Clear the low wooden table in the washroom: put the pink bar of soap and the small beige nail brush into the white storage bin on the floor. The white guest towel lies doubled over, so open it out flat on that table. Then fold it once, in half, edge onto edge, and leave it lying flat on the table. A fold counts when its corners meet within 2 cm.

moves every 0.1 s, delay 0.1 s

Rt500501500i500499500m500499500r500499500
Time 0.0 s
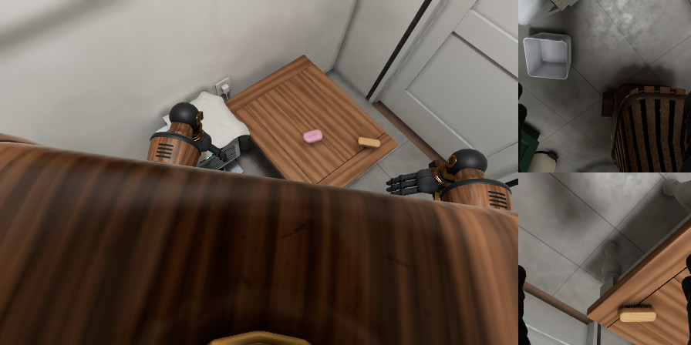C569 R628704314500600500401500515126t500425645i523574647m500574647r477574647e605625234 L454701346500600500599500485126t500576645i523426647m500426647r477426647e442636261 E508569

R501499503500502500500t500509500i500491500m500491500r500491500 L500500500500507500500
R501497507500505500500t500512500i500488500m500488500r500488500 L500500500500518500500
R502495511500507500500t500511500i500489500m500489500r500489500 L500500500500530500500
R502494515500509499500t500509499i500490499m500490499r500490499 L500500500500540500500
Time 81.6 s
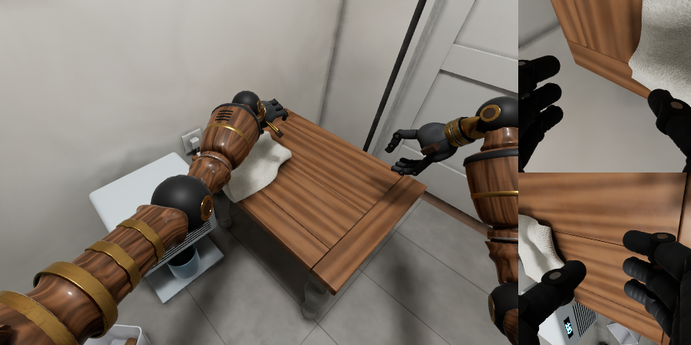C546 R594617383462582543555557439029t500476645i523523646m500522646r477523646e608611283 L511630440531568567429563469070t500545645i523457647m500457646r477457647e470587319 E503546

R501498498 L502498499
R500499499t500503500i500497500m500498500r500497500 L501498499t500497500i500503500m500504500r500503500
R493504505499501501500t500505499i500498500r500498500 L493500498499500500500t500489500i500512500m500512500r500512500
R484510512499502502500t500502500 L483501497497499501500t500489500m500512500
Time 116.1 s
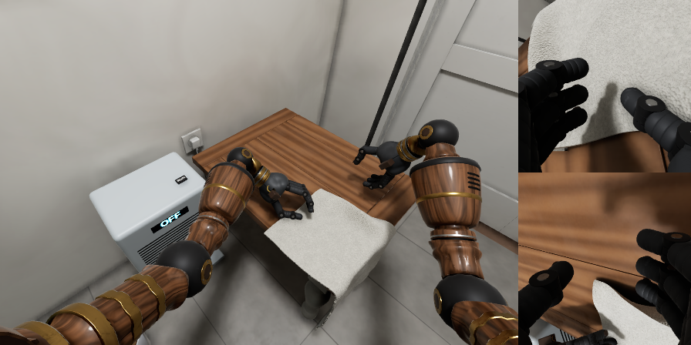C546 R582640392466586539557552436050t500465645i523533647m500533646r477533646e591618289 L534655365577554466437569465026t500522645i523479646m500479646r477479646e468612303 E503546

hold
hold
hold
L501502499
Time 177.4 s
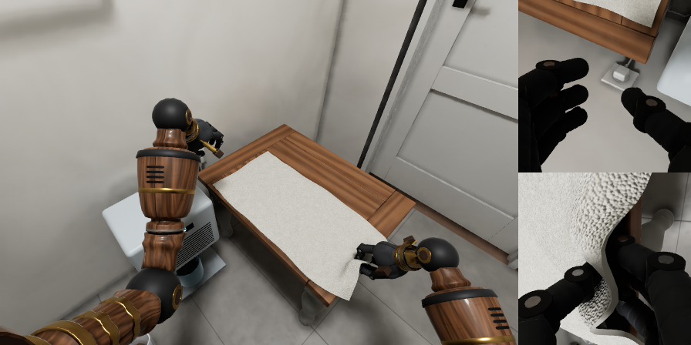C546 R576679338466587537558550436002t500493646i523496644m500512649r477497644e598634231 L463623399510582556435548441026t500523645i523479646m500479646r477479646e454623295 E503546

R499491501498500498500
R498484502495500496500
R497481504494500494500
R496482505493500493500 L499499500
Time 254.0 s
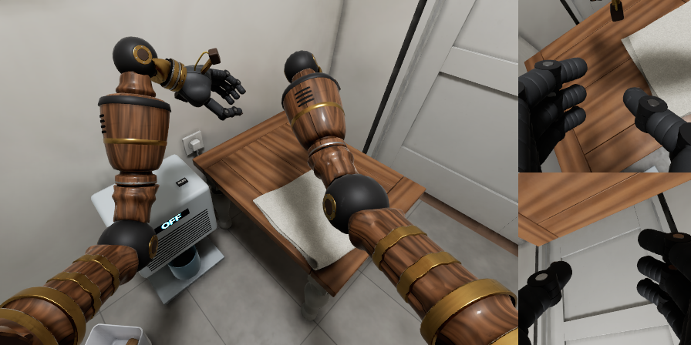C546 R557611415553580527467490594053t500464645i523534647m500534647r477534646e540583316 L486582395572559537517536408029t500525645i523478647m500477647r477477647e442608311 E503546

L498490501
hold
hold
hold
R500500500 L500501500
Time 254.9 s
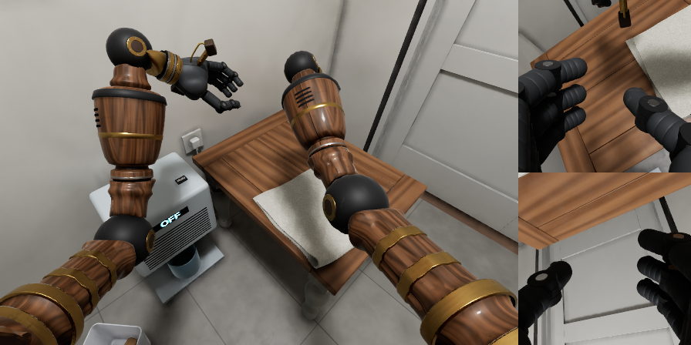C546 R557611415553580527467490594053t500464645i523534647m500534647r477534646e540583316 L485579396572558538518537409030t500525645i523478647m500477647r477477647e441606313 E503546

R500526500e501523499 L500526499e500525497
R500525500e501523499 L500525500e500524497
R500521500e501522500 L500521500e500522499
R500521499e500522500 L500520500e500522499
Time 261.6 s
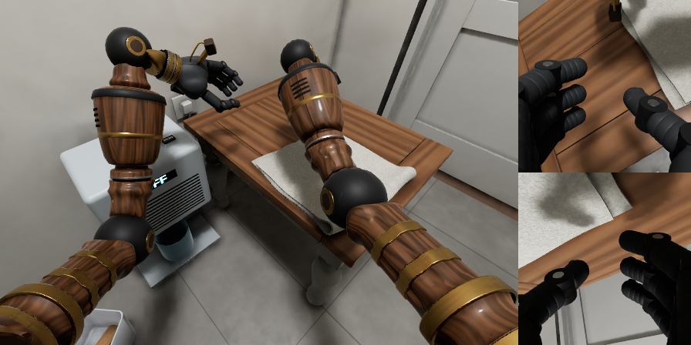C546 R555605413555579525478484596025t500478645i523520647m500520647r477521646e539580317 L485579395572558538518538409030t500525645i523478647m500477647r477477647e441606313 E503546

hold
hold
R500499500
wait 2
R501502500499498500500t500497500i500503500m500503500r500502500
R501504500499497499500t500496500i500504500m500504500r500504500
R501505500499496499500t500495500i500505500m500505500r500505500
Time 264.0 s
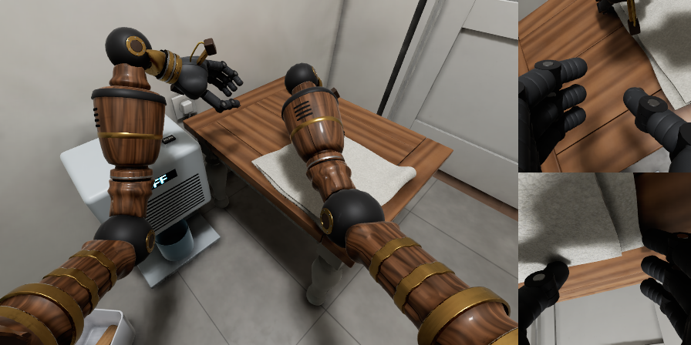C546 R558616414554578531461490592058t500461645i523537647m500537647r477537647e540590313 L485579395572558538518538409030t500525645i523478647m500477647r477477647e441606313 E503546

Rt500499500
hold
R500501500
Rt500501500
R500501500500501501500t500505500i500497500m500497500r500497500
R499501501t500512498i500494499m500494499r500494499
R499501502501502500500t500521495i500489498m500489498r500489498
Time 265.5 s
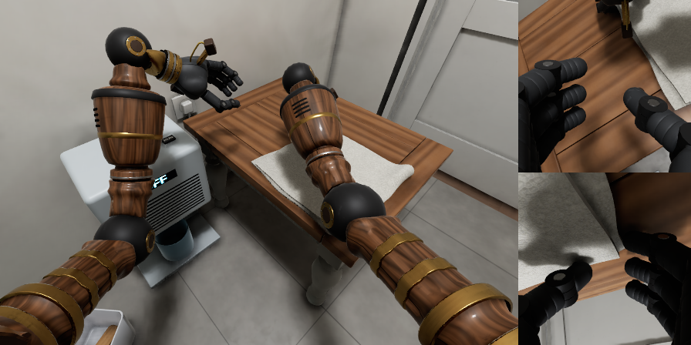C546 R556616416554578531468486594029t500478643i523524646m500525646r477525646e540587315 L485579396572558538518538409030t500525645i523478647m500477647r477477647e441606313 E503546

R499501502501502500500t500497501i500502501
R499501502501502501500t500498501i500501501m500498500r500498500
R499501501501502501500t500501501i500498500m500497500r500497500
R499501501502503501500t500505500r500498500
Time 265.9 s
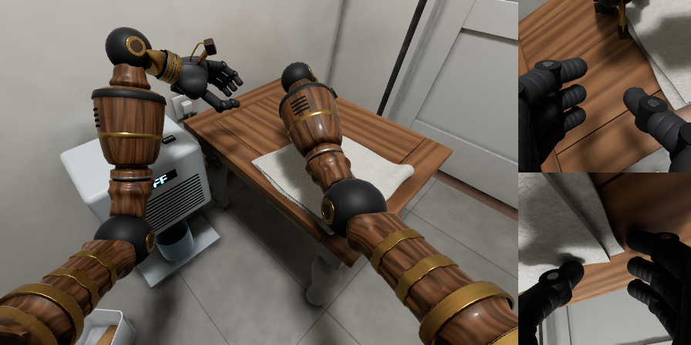C546 R556616416555578530471484594034t500474645i523525647m500526646r477526646e540585316 L485579396572558538518538409030t500525645i523478647m500477647r477477647e441606313 E503546

R498501501502503501500t500513496i500493498m500494498r500494498
R498501502502503501500t500522492i500488497m500489497r500489497
R499501502502504501500t500501501i500498501m500498501r500498501
R499500501502504501500t500496502i500502501m500503501r500503501
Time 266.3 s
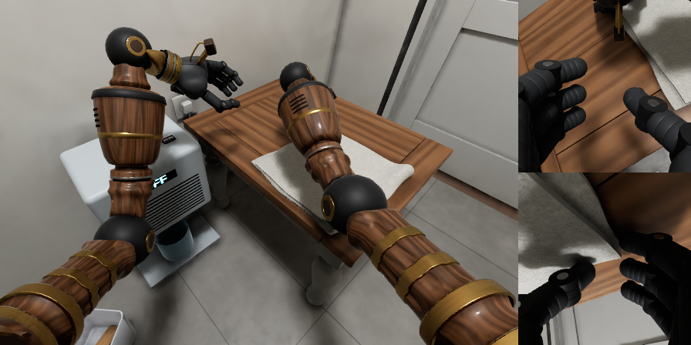C546 R555616417555578529475481595013t500487641i523519645m500518644r477518644e540583316 L485579395572558538518538409030t500525645i523478647m500477647r477477647e441606313 E503546

R500500501502503501500t500503500i500496500m500498500r500498500
R499501501502503501500t500517493i500490497m500490497r500490497
R499501501502504501500t500518492i500489497m500489497r500489497
Rt500515494i500490497m500491498r500491498
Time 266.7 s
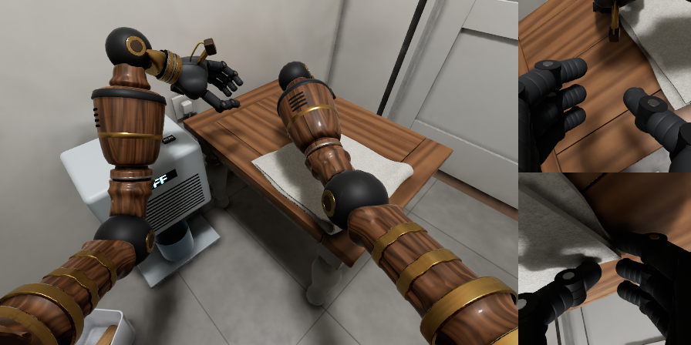C546 R555616417556578529480479596011t500488642i523517646m500517645r477517645e540581317 L485579395572558538518538409030t500525645i523478647m500477647r477477647e441606313 E503546

Rt500486506i500504502m500505503r500505503
Ri500506503
Ri500508504r500507503
Ri500508503
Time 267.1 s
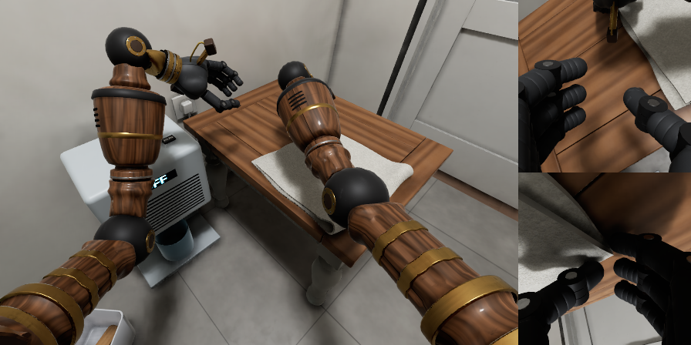C546 R555616417556578529482477596011t500488643i523514645m500516646r477516646e540580317 L485579396572558538518538409030t500525645i523478647m500477647r477477647e441606313 E503546

Rt500493502i500507503
Rt500494502i500506502
R501498500t500494502
R501492500t500494502
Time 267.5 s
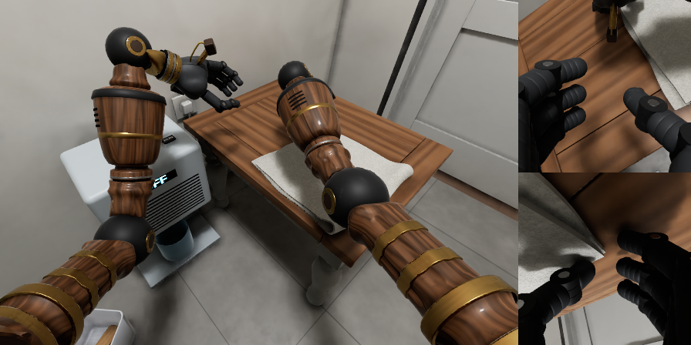C546 R555616417556578529482477596016t500483644i523519648m500517647r477517647e540580317 L485579396572558538518538409030t500525645i523478647m500477647r477477647e441606313 E503546

R500484498i500499499
R500477496i500496499
R499475493t500501500
R499476489t500503499i500497499
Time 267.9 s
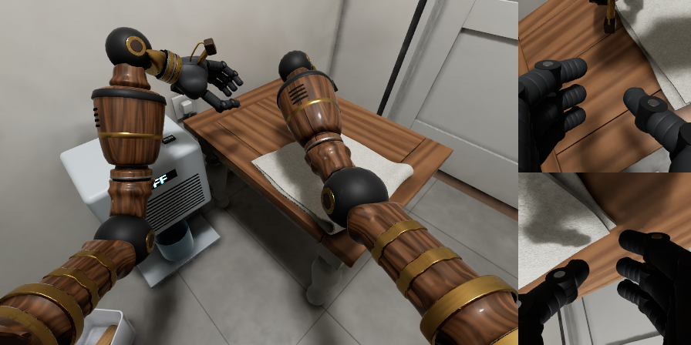C546 R555610416556578528482478596021t500478646i523520648m500517647r477517647e539580317 L485579395572558538518538409030t500525645i523478647m500477647r477477647e441606313 E503546

R499482489
R499492494
hold
hold
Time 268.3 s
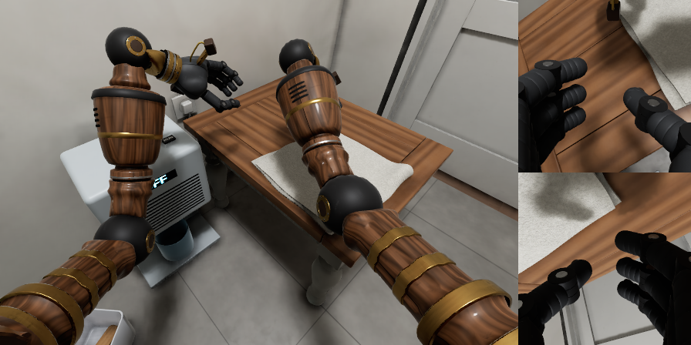C546 R554603413556578529482478596019t500480645i523517647m500517647r477517647e537583316 L485579395572558538518538409030t500525645i523478647m500477647r477477647e441606313 E503546

R500499500
hold
R500498500
R500496500e500498499 L500500500e500499498
R500494500e500495499 Le500498497
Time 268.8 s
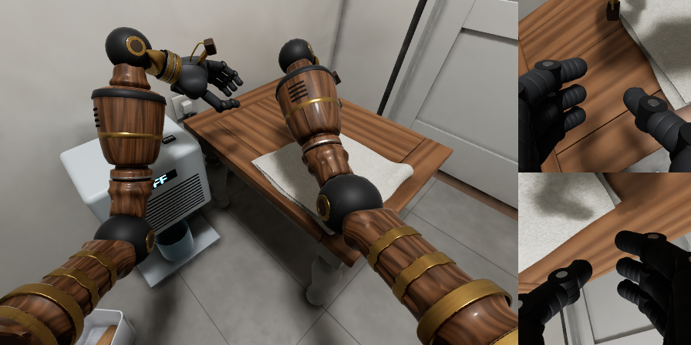C546 R555603413556578528482478596019t500481645i523517647m500517647r477517647e537583316 L485579395572558538518538409030t500525645i523478647m500477647r477477647e441606313 E503546

R500492499e500493499 Le500497496
R500491500e500492499 Le500496495
R500489500e500490499 L500500499e500496495
R500488500e500489500 Le500495494
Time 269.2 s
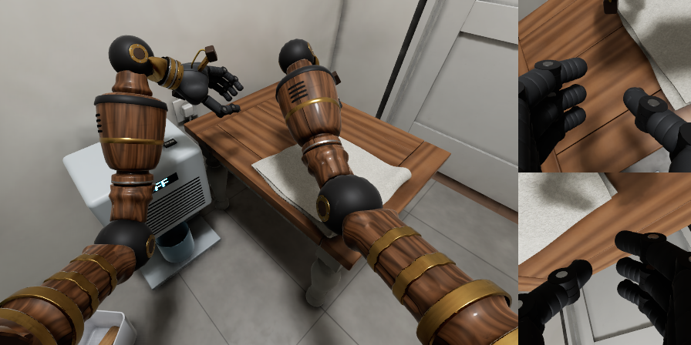C546 R554603413556578529482478596019t500481645i523517647m500517647r477517647e537584316 L485583395572558538518538409030t500525645i523478647m500477647r477477647e441608311 E503546

R500486500e500487499 L500500500e500494494
R500484500e500485499 Le500492493
R500483500e500484499 Le500492492
R500482500e500483499 Le500491492
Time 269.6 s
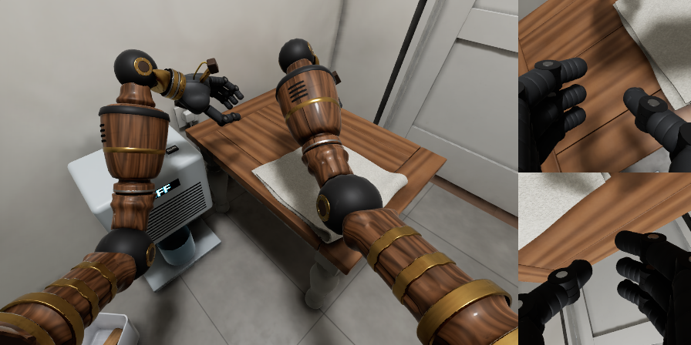C546 R554603413556578529482478596019t500481645i523517647m500517647r477517647e537584316 L485589395572558538518538409030t500525645i523478647m500477647r477477647e441612309 E503546

R500482500e500482499 Le500491491
R500480499e500481499 Le500490491
R500479499e500481499 Le500489491
R500478500e500480500 Le500489491
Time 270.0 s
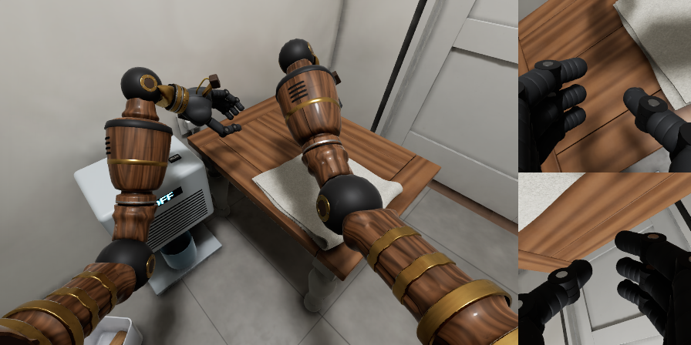C546 R555603413556578529482478596019t500481645i523517647m500517647r477517647e537584316 L485597395572558538518538409030t500525645i523478647m500477647r477477647e440616305 E503546

R500478500e500480500 Le500489491
R500477500e500480500 Le500489491
R500477500e500480500 L500500500e500488492
R500479500e500481500 Le500488492
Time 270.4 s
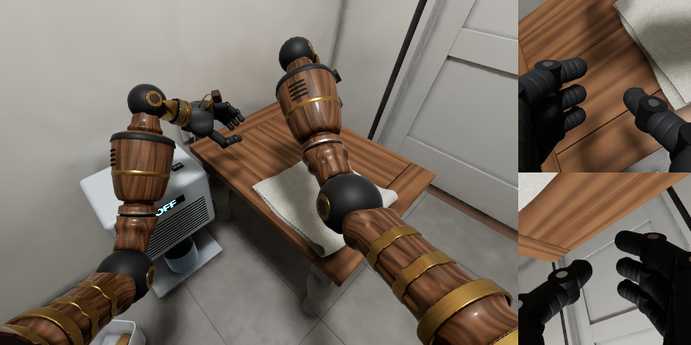C546 R555601413556578529482478596019t500481645i523517647m500517647r477517647e537584316 L485606395572558538518538409030t500525645i523478647m500477647r477477647e440619302 E503546

R500481500e500482500 Le500488492
R500482500e500482499 Le500488492
R500481500e500482499 Le500487492
R500480499e500481499 Le500486492
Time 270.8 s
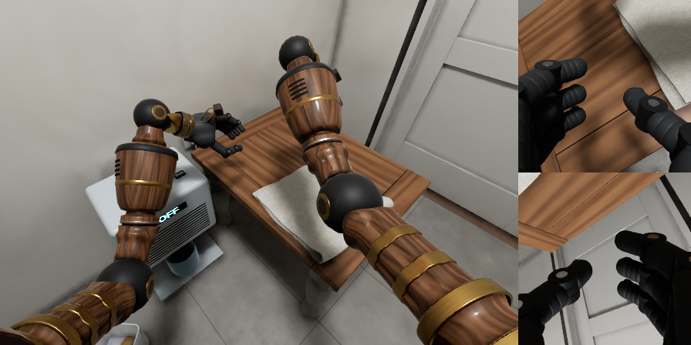C546 R554601413556578529482478596019t500481645i523517647m500517647r477517647e537582316 L485613396572558538518538409030t500525645i523478647m500477647r477477647e440621298 E503546

R500479499e500480499 Le500486492
R500479500e500480500 Le501485493
R500479500e500480500 Le501485493
R500480500e500481499 Le500485493
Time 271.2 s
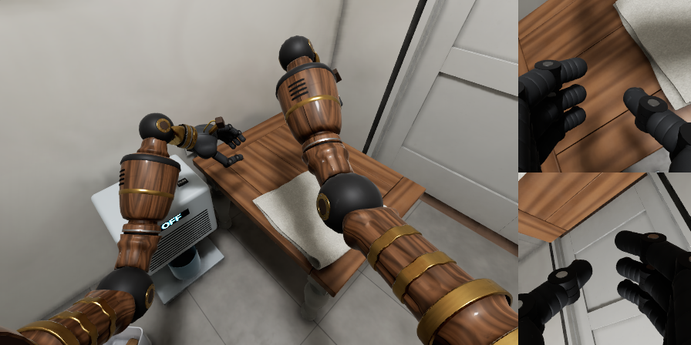C546 R554601413556578529482478596019t500481645i523517647m500517647r477517647e537582316 L485622396572558538518538409030t500525645i523478647m500477647r477477647e440624295 E503546

R500482500e500482499 Le500485493
R500483500e500482499 L500499499e501485494
R500484500e500483499 Le501485494
R500485500e500484499 L500499500e501485495
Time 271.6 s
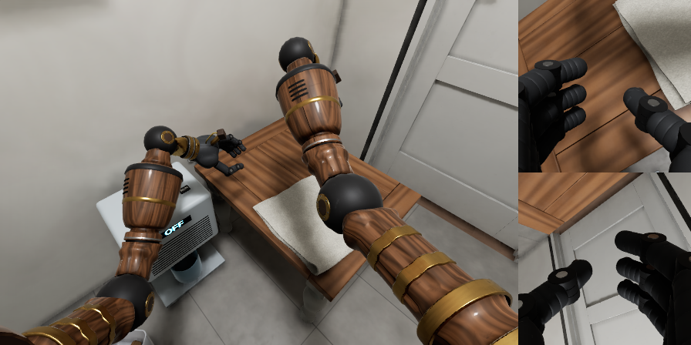C546 R554602413556578529482478596019t500481645i523517647m500517647r477517647e537584316 L485632395572558538518538409030t500525645i523478647m500477647r477477647e440627292 E503546

R500487500e500487499 Le500487496
R500488500e500490499 Le500490497
R500490500e500492500 Le500493497
R500491500e500493500 Le500494498
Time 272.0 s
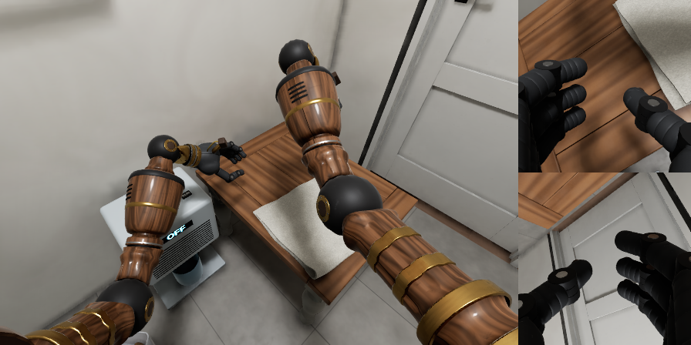C546 R554603413556578529482478596019t500481645i523517647m500517647r477517647e537584316 L485638395572558538518538409030t500525645i523478647m500477647r477477647e440627291 E503546

R500493500e500494499
R500495500e500496499 L500498500
Re500498499
hold
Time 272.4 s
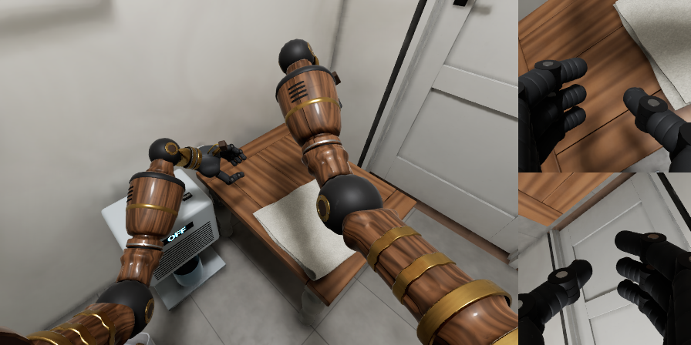C546 R554603413556578529482478596019t500481645i523517647m500517647r477517647e537583316 L485640396572558538518538409030t500525645i523478647m500477647r477477647e441627290 E503546

R500499499
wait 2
R500499500
R504501500501501501500t500498500i500503500m500503500r500503500 L502501499499499500500t500501500i500499500m500499500r500499500
R511504499502502502500 L505505497498499500500
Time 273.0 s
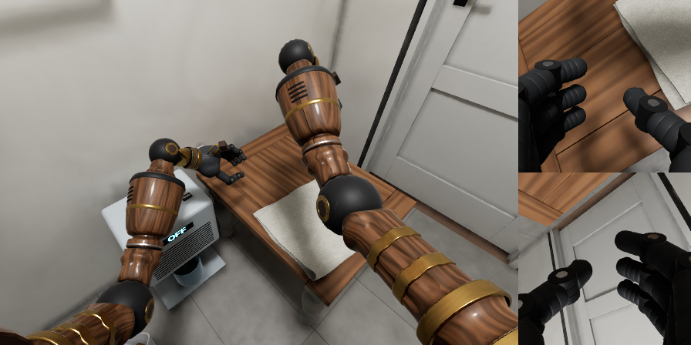C546 R554603413556578528482478596019t500481645i523517647m500517647r477517647e537583316 L485640396572558538518538409030t500525645i523478647m500477647r477477647e441627290 E503546

R519508497503503504500t500495500i500505500m500505500r500505500 L508510494497499501500t500503500i500497500m500497500r500497500
R525510496504505505500t500496500 L510515493495498501500
R530511495505506506500t500494500i500505500m500505500r500505500 L513518491494498501500t500504500i500496500m500496500r500496500
R533512493505506506500t500496500 L515522489494498501500
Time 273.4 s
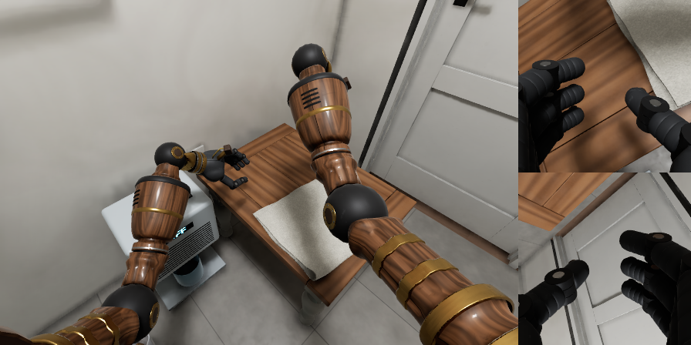C546 R562606412553579529488473595026t500477645i523521647m500521647r477521647e542588314 L489645393571560537520533408034t500527645i523475647m500475647r477475647e444629288 E503546

R536512490506506507500t500494500i500505500m500505500r500505500 L517524488494497501500t500504500i500496500m500496500r500496500
R538511488507506507500t500496500i500504500m500504500r500504500 L517526487494497501500
R539510486508506506500t500494500i500506500m500506500r500506500 L517526486493498501500t500504500i500496500m500496500r500496500
R539508484508506505500 L517525485493498501500
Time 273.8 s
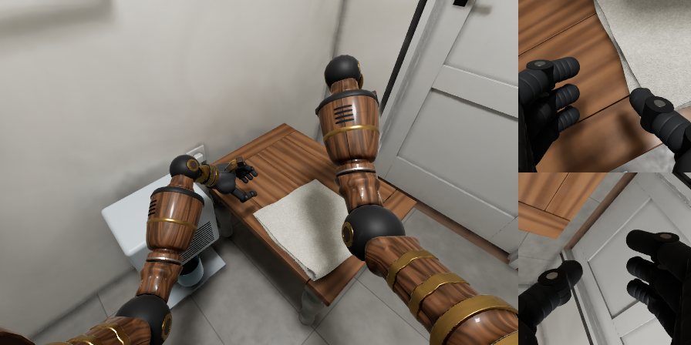C546 R577612408548582532500463593037t500472645i523526647m500526647r477526647e552599311 L496656388569565534523525406041t500530645i523471647m500471647r477471647e450631284 E503546

R537505482508506504500t500494500i500506500m500506500r500506500 L516525485494498502500t500504500i500496500m500496500r500496500
R535503480508505503500i500504500r500504500 L515523486495498502500
R532501479508503503500t500494500i500505500m500505500r500505500 L512519489496498501500t500504500i500496500m500496500r500496500
R528499479508502502500 L510516491496499501500
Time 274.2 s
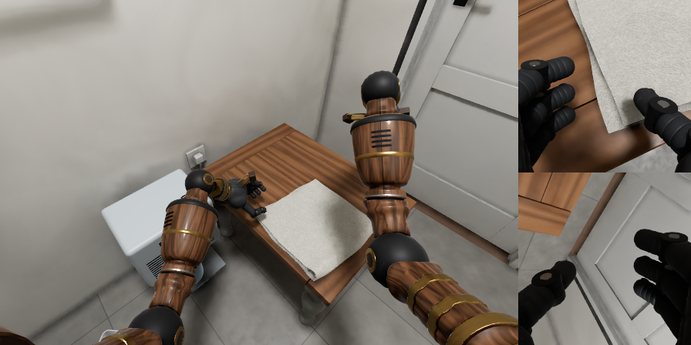C546 R594614400545580539511452587048t500467645i523532647m500532647r477532647e564610303 L503667382566569529525516405048t500534645i523468647m500468647r477468647e456632280 E503546

R524497479508502502500t500494500i500506500m500505500r500506500 L507514493
R520496479507501501500m500504500r500504500 L505514495
R516495480506500500500t500494500i500506500m500506500r500506500 L503513496
R512494482505500500500 L501510497
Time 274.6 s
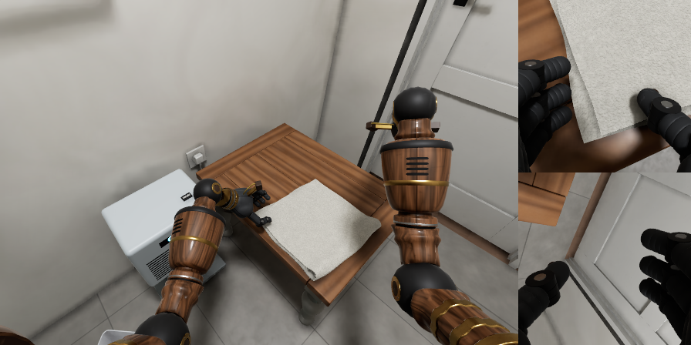C546 R604613391544576547514442580058t500461645i523537647m500537647r477537647e575619294 L506674379565571528526513404053t500536645i523465647m500465647r477465647e459633277 E503546

R509495485504499500500t500494500i500505500m500506500r500506500 L501507499
R507496488503499500500i500504500 L500505499
R504497492502500500500 L500503499
R501498497501500500500 Lr500499500
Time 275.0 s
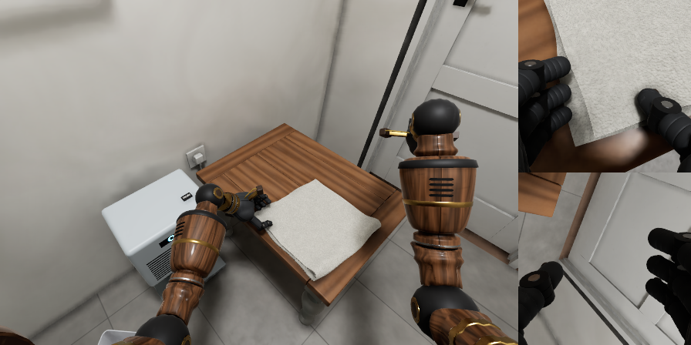C546 R609611384543573553513437576069t500456645i523542647m500543647r477543647e582623287 L507677378565570528526514404053t500536645i523465647m500465647r477465647e459633277 E503546

R500499500 Lt500501499r500499499
Lt500502499
hold
L499502500t500499500i500501500m500501500r500501500
L499502501501500501500t500497500
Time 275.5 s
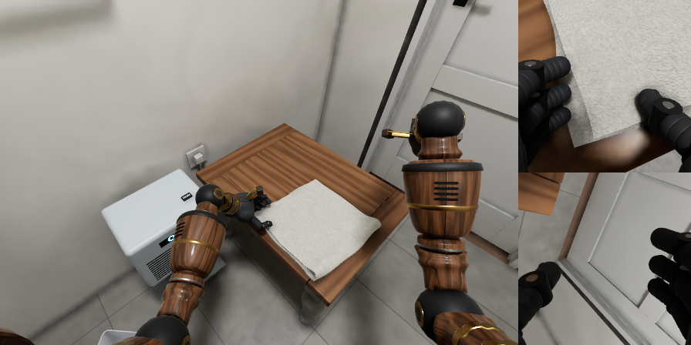C546 R609611384543572554513436576071t500455645i523544647m500544647r477544647e583623286 L507677378565570528526514404054t500536644i523465647m500465647r477465646e459633277 E503546

L499502501501501501500t500489499i500506499m500506499r500505500
L499502501501502501500t500479495i500511498m500511498r500510499
L498502502502502501500t500470490i500517496m500517496r500516497
L498501502502502501500t500473491i500515497m500515497r500517497
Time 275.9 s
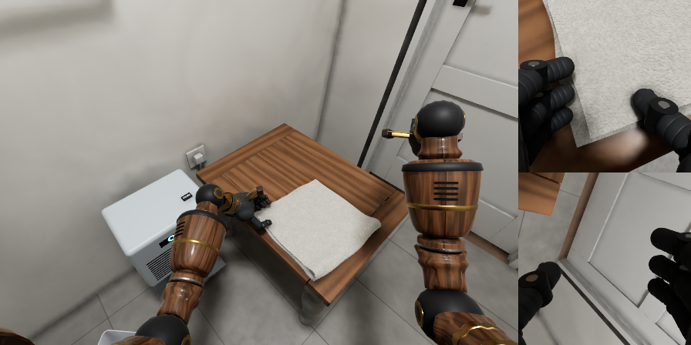C546 R609611384543572554513436576071t500455645i523544647m500544647r477544647e583623286 L506677379565571528524515404042t500529644i523470646m500470646r477467646e459633277 E503546

L498501501501502501500t500484495i500512498m500512498r500514498
L499501501501502500500t500496501i500506500m500506500
L499501501501502500500t500503503i500502501m500502501r500504500
L499501501501502500500t500510505i500496502m500496502r500499501
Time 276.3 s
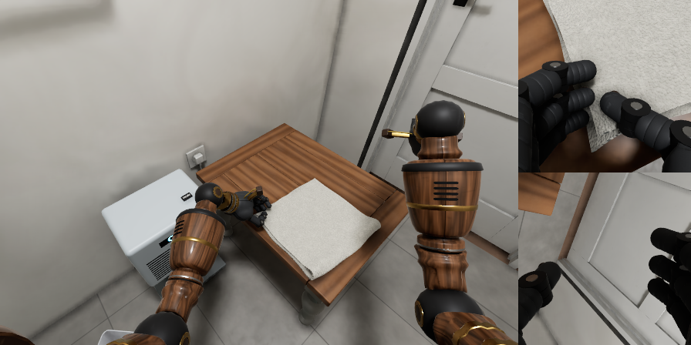C546 R609611384543572554513436576071t500455645i523544647m500544647r477544647e583623286 L506678379565571528521518404004t500506636i523485643m500485643r477481644e458633278 E503546

L499501501502502501500t500515507i500493503m500493503r500496503
L499501501502503501500t500516506i500492503m500492503r500495503
L499501501502504501500t500510504i500496502m500496502r500497503
L499501502503504501500t500507502r500498502
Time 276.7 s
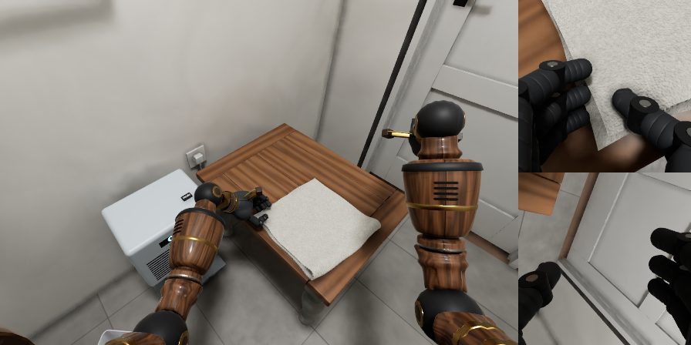C546 R609611384543572554513436576071t500455645i523544647m500544647r477544647e583623286 L505678380565570528517521404020t500517643i523480646m500480646r477480645e458632279 E503546

L499501502503503501500t500500501i500502499m500502499r500500501
L498501501503503501500t500493498i500505498m500505498r500504498
L498502501503504501500t500485495i500508497m500508497r500508497
L498502502503504501500t500499501i500502501m500502501r500504500
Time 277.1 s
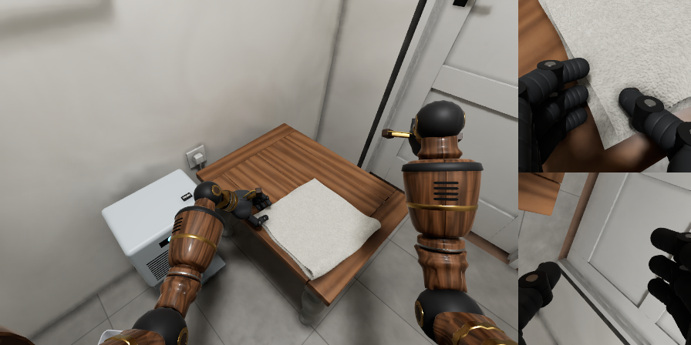C546 R609611384543572554513436576071t500455645i523544647m500544647r477544647e583623286 L505677381566570527513525404024t500521644i523479647m500479647r477479647e457632280 E503546

Lt500497500i500501500m500501500r500503500
L499501501501501500500t500491497i500505499m500505499r500506499
Lt500486494i500509497m500509497r500508497
Lt500492497i500506499m500506499r500506499
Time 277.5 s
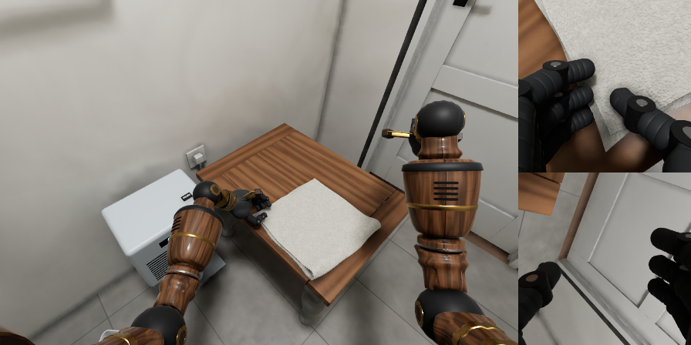C546 R609611384543572554513436576071t500455645i523544647m500544647r477544647e583623286 L505678381567570527508529405011t500513643i523484645m500484645r477485646e457632281 E503546

Lt500499500i500502500m500502500r500504499
Lt500514506i500493503m500494503r500496502
hold
L500499499r500495502
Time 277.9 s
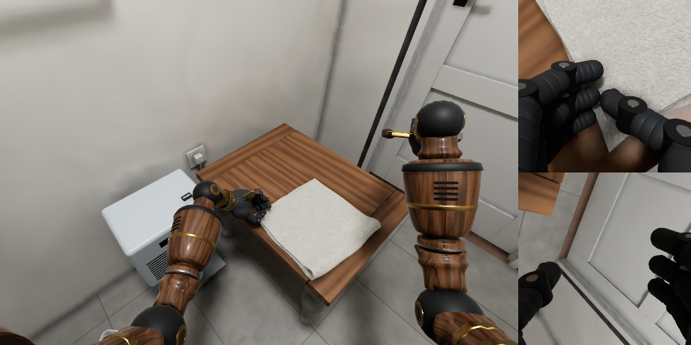C546 R609611384543572554513436576071t500455645i523544647m500544647r477544647e583623286 L505678382567570527508529405001t500507641i523489645m500488645r477486645e457632281 E503546

L500493499t500508502r500495502
L500485500t500509502i500497500m500497500r500496501
L499478501t500507501r500498500
L496474503t500506500i500496500m500495500r500497499
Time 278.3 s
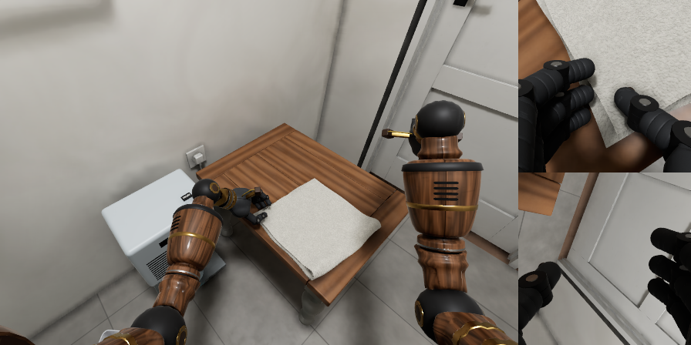C546 R609611384543573554513436576071t500455645i523544647m500544647r477544647e583623286 L505675381567570527508529405017t500518645i523483647m500483647r477481647e457632280 E503546

L493473505t500503500
L491477505
L495487503r500499500
hold
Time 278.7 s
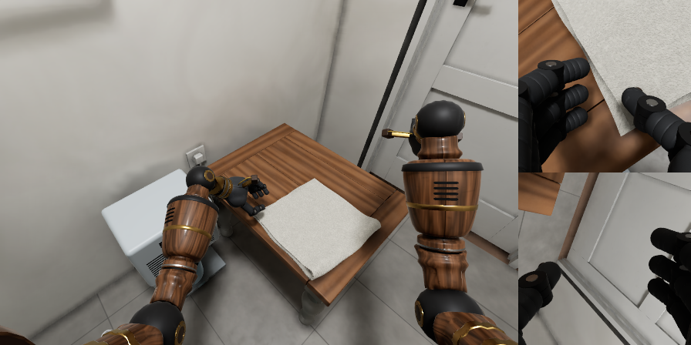C546 R609611384543573554513436576071t500455645i523544647m500544647r477544647e583623286 L502665383566570527508529405026t500523645i523479647m500479647r477479646e456631282 E503546

hold
L501506496499495497500t500501500i500498500m500499500r500499501
L501511492498490493500t500503500i500496500m500496500r500496500
L502513490497488492500t500504500i500495500m500496500r500496500
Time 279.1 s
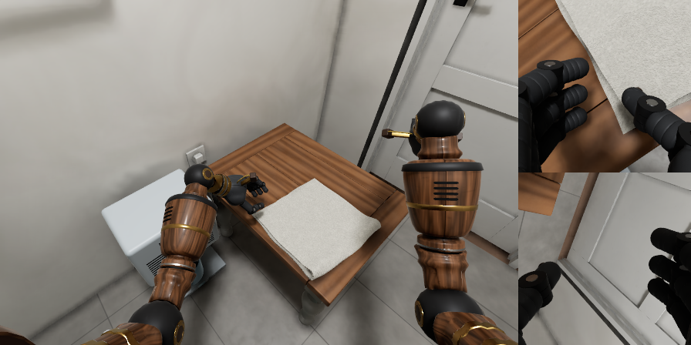C546 R609611384543573554513436576071t500455645i523544647m500544647r477544647e583623286 L502663383567569527509529405027t500523645i523479647m500478647r477479646e455632281 E503546

L502513490497488492500i500497500
L503513490497488492500t500505500i500495500m500496500r500495500
L502513491498489492500t500503500i500497500r500497500
L502514493499494495500t500505500i500495500m500495500r500495500
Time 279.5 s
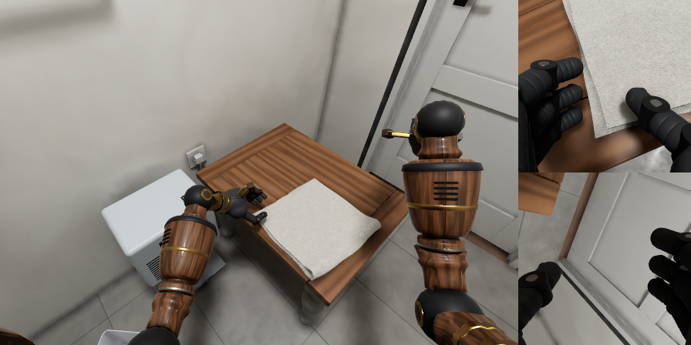C546 R609611384543573554513436576071t500455645i523544647m500544647r477544647e583623286 L503670379569562537532521407035t500527645i523474647m500474647r477474647e456636271 E503546

L502515496
L503512498
L502509498
L501506499
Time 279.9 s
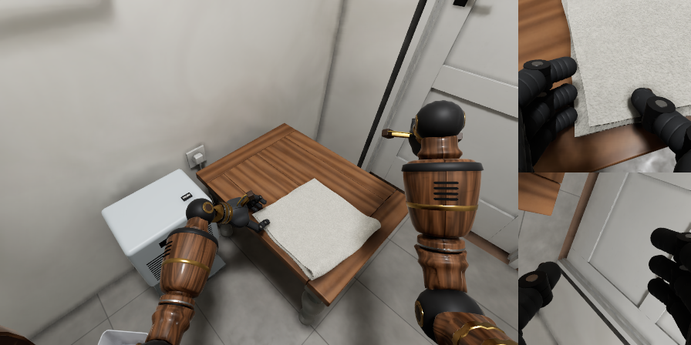C546 R609611384543573554513436576071t500455645i523544647m500544647r477544647e583623286 L504676377570559540537518409044t500531645i523470647m500470647r477470647e456637267 E503546

L500504499
hold
hold
L500502499501500501500t500501499i500501499m500501499r500501500
